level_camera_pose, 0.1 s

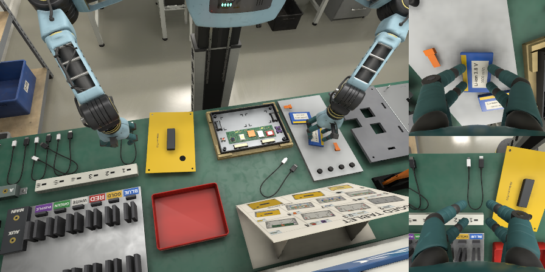R -235 690 396, -6 97 24, 98 0 21, 31, tips 19 -24 131, 19 24 131, -19 24 131, -19 -24 131. L 474 792 495, 0 100 0, -99 0 16, 36, tips 19 26 131, 19 -26 131, -19 -26 131, -19 26 131. Base. Camera 1631, 4 86 51, 100 -5 0
R441672349494597524598500521031t500500500i500500500m500500500r500500500 L618698374500600500401500516036t500500500i500500500m500500500r500500500 B500500500

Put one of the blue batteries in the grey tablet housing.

R441672349495597524598500521031 L619693374500600500401500516021t500485496i500524492m500524492r500477492
